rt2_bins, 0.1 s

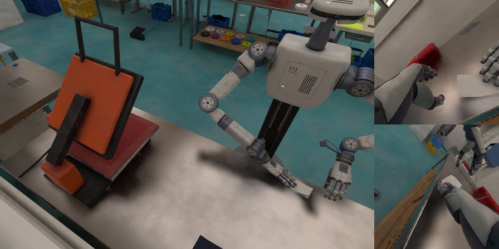R 375 80 720, 16 20 -97, -9 98 18, 29, tips 55 104 75, 26 144 96, 4 153 102, -17 145 97, -40 123 85. L 371 295 822, 38 0 -93, -93 -1 -38, 57, tips 15 -26 124, 21 -98 126, 4 -98 126, -12 -99 122, -28 -99 105. Base. Camera 1077 -57 1712, -60 -33 -73, -50 87 2

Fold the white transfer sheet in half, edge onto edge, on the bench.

0 128 128 133 128 128 128 190 128 128 128 128 128 128 128 128 128 128 128 128 128 128 128 128 128 128 128 128 128 103 128 128 128 128 128 128 128 128 128 128 128 128 128 128 128 128 128 128
